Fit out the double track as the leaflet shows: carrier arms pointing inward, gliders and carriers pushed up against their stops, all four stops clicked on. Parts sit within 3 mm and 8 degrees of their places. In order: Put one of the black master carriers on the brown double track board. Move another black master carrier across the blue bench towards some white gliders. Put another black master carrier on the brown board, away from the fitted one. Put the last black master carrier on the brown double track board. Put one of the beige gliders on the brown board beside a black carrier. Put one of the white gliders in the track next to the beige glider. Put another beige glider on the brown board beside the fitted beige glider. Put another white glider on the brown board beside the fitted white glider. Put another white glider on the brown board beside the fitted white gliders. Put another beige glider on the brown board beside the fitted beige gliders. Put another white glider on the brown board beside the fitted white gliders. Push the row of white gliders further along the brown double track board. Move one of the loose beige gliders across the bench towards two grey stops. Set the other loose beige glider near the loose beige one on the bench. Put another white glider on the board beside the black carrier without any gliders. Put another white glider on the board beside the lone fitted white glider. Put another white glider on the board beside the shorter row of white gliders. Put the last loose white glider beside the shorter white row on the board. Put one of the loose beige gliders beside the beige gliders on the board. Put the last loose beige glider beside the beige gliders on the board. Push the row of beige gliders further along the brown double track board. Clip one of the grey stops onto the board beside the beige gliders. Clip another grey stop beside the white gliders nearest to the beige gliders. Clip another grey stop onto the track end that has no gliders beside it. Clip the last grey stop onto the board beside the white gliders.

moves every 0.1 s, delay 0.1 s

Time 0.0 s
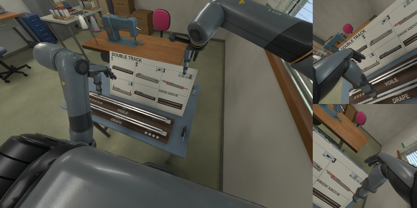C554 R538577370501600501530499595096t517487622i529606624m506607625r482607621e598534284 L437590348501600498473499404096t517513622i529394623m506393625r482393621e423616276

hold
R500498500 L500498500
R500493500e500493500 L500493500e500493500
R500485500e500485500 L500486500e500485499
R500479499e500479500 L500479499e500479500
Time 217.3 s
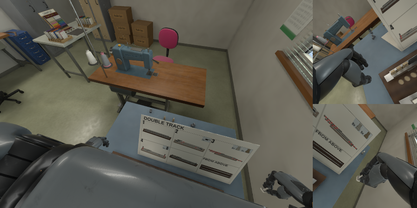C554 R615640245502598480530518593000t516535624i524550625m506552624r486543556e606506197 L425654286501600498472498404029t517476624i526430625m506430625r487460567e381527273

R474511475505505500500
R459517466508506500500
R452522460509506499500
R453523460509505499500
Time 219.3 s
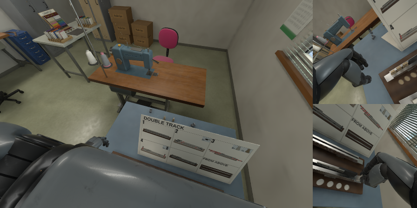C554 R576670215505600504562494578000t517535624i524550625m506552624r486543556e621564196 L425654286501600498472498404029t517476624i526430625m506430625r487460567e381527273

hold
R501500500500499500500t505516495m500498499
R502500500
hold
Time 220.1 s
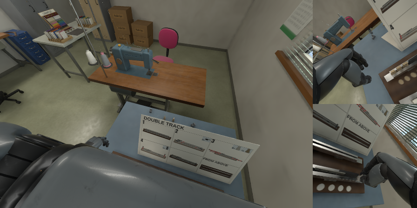C554 R576671215505600504565494576000t517536624i524551625m506552624r486543556e621565196 L425654286501600498472498404029t517476624i526430625m506430625r487460567e382527273

Rt502506499i500498500m500499500
Rt500499500i500501500m500501500
Rt500499500
Rt500499500i500502501m500502500
Rt501499500i500505501m500503500
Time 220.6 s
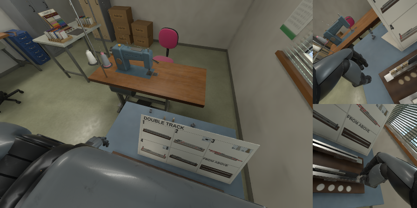C554 R576671215505600504565494576002t516533624i524550625m506553624r486543556e621565196 L425654286501600498472498404029t517476624i526430625m506430625r487460567e382527273

Rt501497500i501507501m500506500
Rt501490499i502517499m500512500r500499504
Rt501486499i502522499m500514501r500499505
Rt500491500i501515499r500499505
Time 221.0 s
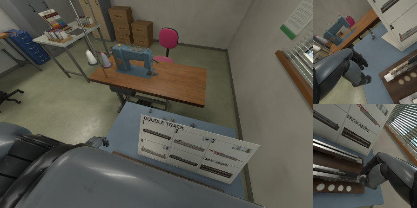C554 R576671215505600504565494576023t517525623i525564625m506564624r487542559e621565196 L425654286501600498472498404029t517476624i526430625m506430625r487460567e381527273

Rt500498500i501507499r500499505
Rt500503500i500499500r500499505
R500500500500499500500i500499500r500499504
R503500499500494500500
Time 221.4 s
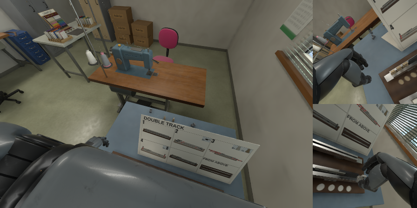C554 R575671215505600504565494576031t517523623i526570625m506569625r487541565e621565196 L425654286501600498472498404029t517476624i526430625m506430625r487460567e381527273

R506501498499488501500r500499501
R510501498498481502500
R513501498497476502500
R513503503497479501500
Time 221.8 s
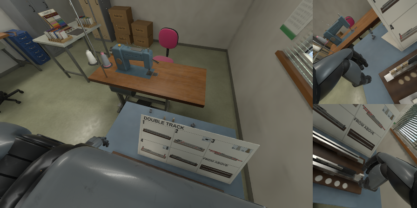C554 R579671215502600502543497590030t517524623i526570625m506569625r487540566e623557198 L425654286501600498472498404029t517476624i526430625m506430625r487460567e381527273

R511506510498486501500
R507508512499493501500
R504507509
R501504504
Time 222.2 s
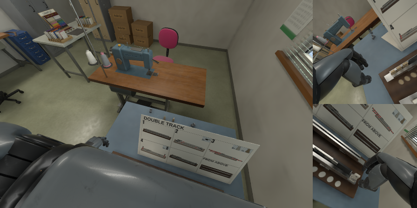C554 R581674218501600501530499595030t517524623i526570625m506569625r487540566e624554200 L425654286501600498472498404029t517476624i526430625m506430625r487460567e381527273

hold
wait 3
R499500501
R498500501
R496499501
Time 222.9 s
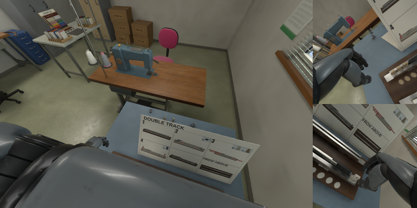C554 R581675219501600501531499595030t517524623i526570625m506569625r487540566e624554200 L425654286501600498472498404029t517476624i526430625m506430625r487460567e381527273

R495499502
R494500502
R494500502
R495500502
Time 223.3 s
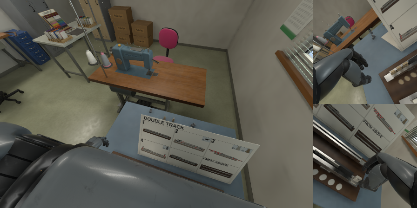C554 R580674220501600501531499595030t517524623i526570625m506569625r487540566e623555200 L425654286501600498472498404029t517476624i526430625m506430625r487460567e382527273

R495500502
R495500502
R495501502
R495501502
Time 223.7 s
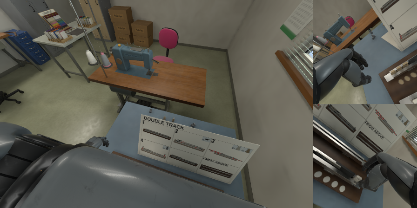C554 R577674220501600501531499595030t517524623i526570625m506569625r487540566e623557200 L425654286501600498472498404029t517476624i526430625m506430625r487460567e381527273

R495500502
R495499502
R495500502
R496500501
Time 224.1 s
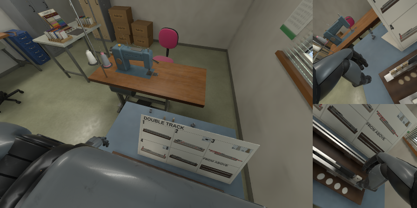C554 R575674221501600501531499595030t517524623i526570625m506569625r487540566e623559200 L425654286501600498472498404029t517476624i526430625m506430625r487460567e381527273

hold
hold
R501490499
R504479499
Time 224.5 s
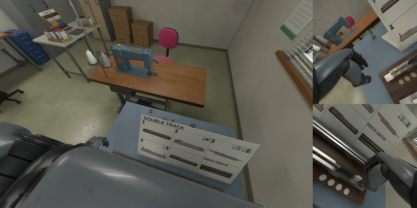C554 R574674222501600501531499595030t517524623i526570625m506569625r487540566e623557200 L425654286501600498472498404029t517476624i526430625m506430625r487460567e381527273

R513466501499500499500
R523458506498501498500
R536463515496502498500
R548472523494504497500
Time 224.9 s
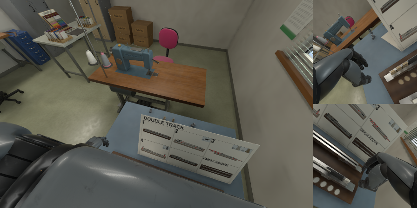C554 R580661222503600499531500595030t517524623i526570625m506569625r487540566e623541200 L425654286501600498472498404029t517476624i526430625m506430625r487460567e381527273

R553478527492505497500
R554478528492505497500
R555476528492505497500e475461494
R554474527493504497500
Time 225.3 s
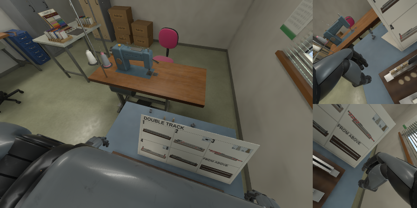C554 R605649234507599486538511592030t517524623i526570625m506569625r487540566e612513199 L425654286501600498472498404029t517476624i526430625m506430625r487460567e381527273

R554473530494504497500
R553474532494503497500
R550474537497500499500
R543474541500497501500
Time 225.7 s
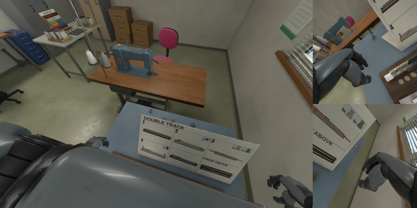C554 R628638247509597476543518588030t517524623i526570625m506570625r487540566e607505200 L425654286501600498472498404029t517476624i526430625m506430625r487460567e382527273

R535472546504494502500
R525472548507491504500
R515475548510488506500
R507478547512487508500e512527486
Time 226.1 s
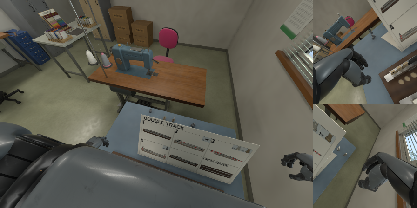C554 R641628264507598482535515593030t517524623i526570625m506570625r487540566e607508197 L425654286501600498472498404029t517476624i526430625m506430625r487460567e381527273

R498482550514484511500e515528495
R489485554515481514500
R479490555514478514500
R471497552511476513500
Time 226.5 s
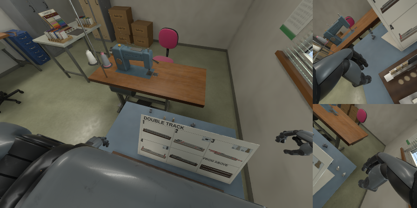C554 R638618290489599503506497600030t517524623i526570625m506570625r487540566e616523198 L425654286501600498472498404029t517476624i526430625m506430625r487460567e382527274

R463507547507474511500
R455515541504472509500
R449522533502471506500
R446527527500471503500
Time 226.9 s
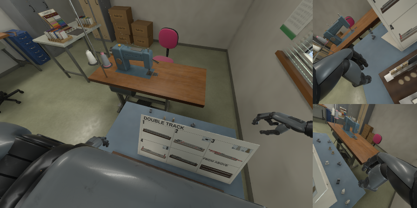C554 R622620307473596505472487595030t517524623i526570625m506570625r487540566e624531211 L425654286501600498472498404029t517476624i526430625m506430625r487460567e381527273

R445529522499471500500e507524548
R445530518499471498500
R445530515499471496500
R445532513500472495500
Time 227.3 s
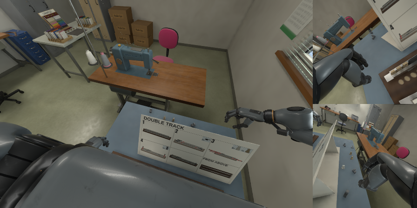C554 R597633316472596492434487574030t517524623i526570625m506570625r487540566e627542231 L425654286501600498472498404029t517476624i526430625m506430625r487460567e381527273

R444532512501472495500
R444533510501472495500
R445531510501473495500
R444531510502473495500
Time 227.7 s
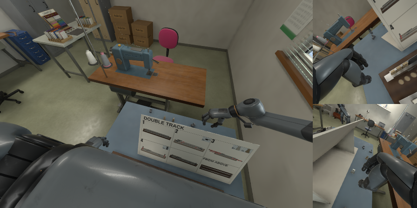C554 R570649320487597482407494535030t517524623i526570625m506570625r487540566e620555258 L425654286501600498472498404029t517476624i526430625m506430625r487460567e381527273

R451533508502476496500
R464534506502483497500e471521534
R480530502501491498500
R492523501
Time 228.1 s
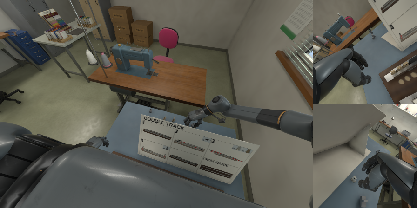C554 R553663322498598481400498505030t517524623i526570625m506570625r487540566e608564273 L425654286501600498472498404029t517476624i526430625m506430625r487460567e382527273

R500514499501499500500
R501506499
R500501500
hold
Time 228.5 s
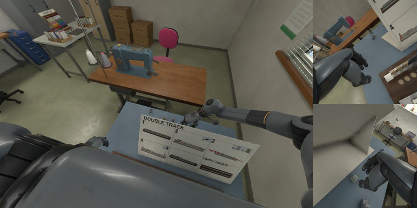C554 R552669323498598482400499503030t517524623i526570625m506570625r487540566e606567274 L425654286501600498472498404029t517476624i526430625m506430625r487460567e381527273

hold
hold
R501501499
R500506496500501500500
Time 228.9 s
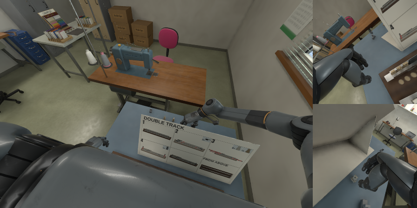C554 R552668323498598482400499503030t517524623i526570625m506570625r487540566e607567274 L425654286501600498472498404029t517476624i526430625m506430625r487460567e382527273

R499512493
R499517491
R499519491
R499515493499500500500
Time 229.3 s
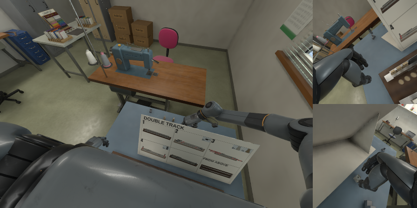C554 R551673320498598482400499504030t517524623i526570625m506570625r487540566e606570273 L425654286501600498472498404029t517476624i526430625m506430625r487460567e382527273

R499510495
hold
hold
hold
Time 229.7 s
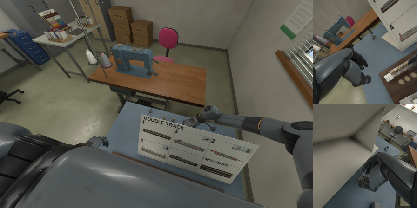C554 R551678318498598481400499504030t517524623i526570625m506570625r487540566e605573273 L425654286501600498472498404029t517476624i526430625m506430625r487460567e382527273

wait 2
Rt500504500i499494500m500495500
hold
Rt500504500i499494500m500495500
Rt500504500i499494500m500495500
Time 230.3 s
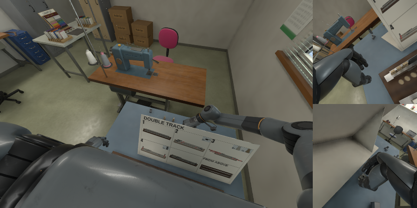C554 R551678318498598481400499504022t517527623i525565625m506565625r487540566e605573273 L425654286501600498472498404029t517476624i526430625m506430625r487460567e382527273

Ri499494500m500495500
Rt499503500i499493500m500495500
Rt499504500i499493499m500495500
Rt500504500i499493499m500495500
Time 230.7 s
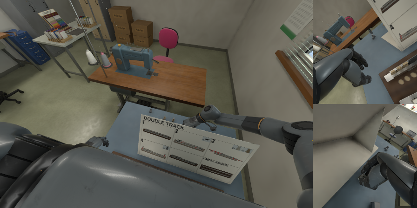C554 R551678318498598481400499504013t517530623i525558625m506560625r487540566e605573273 L425654286501600498472498404029t517476624i526430625m506430625r487460567e382527273

Rt500504500m500494500
Rt500504500m500494500
R500495500t500502500i500499500m500499500
R501485500t501507498i500497499m500499498r500500499
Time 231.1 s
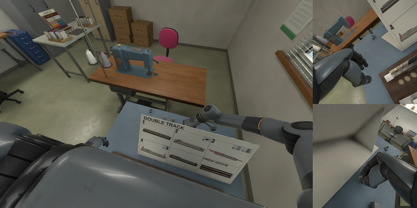C554 R551678318498598481400499504004t517533624i524553625m506554625r487540566e605573273 L425654286501600498472498404029t517476624i526430625m506430625r487460567e382527273

R502470500500501500500t501511496i500494498m500497497r500500497
R503455499500502500500t501512496i499493497m500495497
R512448497501507501500t501512496i499492497m500494498r500500497
R528450494501516503500r500500497
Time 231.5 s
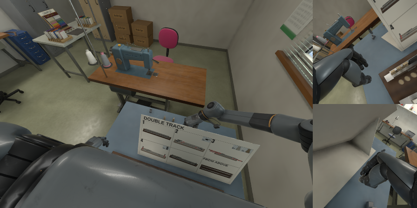C554 R552666318498598482400499506001t517536623i524553625m506554624r487540564e610564271 L425654286501600498472498404029t517476624i526430625m506430625r487460567e382527273

R543455491501524504500r500500497
R552459489501530504500i499492497r500500497
R555462489501532505500
R555463489502532505500r500501497
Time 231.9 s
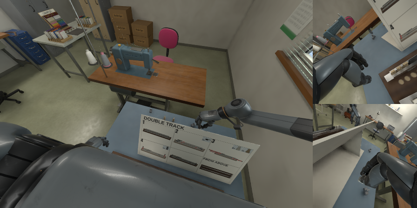C554 R567645316489598487407494537001t516536623i524552625m506553624r487540560e623549251 L425654286501600498472498404029t517476624i526430625m506430625r487460567e381527273

R554464489503532503500
R556464488503532502500
R556466485503532501500r500501499
R556468482503532499500
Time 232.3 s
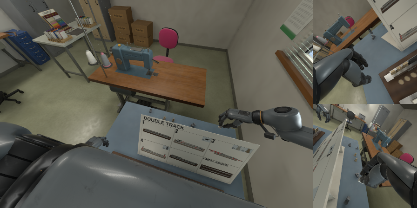C554 R594627312480598500439487578001t516536623i524552625m506553624r487541558e626535218 L425654286501600498472498404029t517476624i526430625m506430625r487460567e382527273

R556472476502532496500
R554477469500530493500
R546486460497526489500
R536498452492521485500
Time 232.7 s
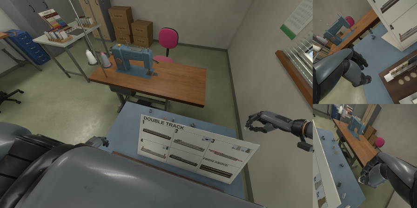C554 R615617304488599510475487596001t516536623i524552625m506553624r487542557e619526202 L425654286501600498472498404029t517476624i526430625m506430625r487460567e381527273

R523511448488515483500
R511521447485509483500e483472497
R501526450485505486500
R494525456488504490500
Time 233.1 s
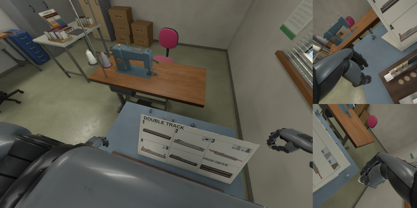C554 R628621282512599495498506600001t516536623i524552625m506553624r487542557e610514194 L425654286501600498472498404029t517476624i526430625m506430625r487460567e382527274

R489523460491504493500
R485523459493505496500
R478526453495507499500e499490521
R472527450498509502500t502508498i499493498m500498499r500501499
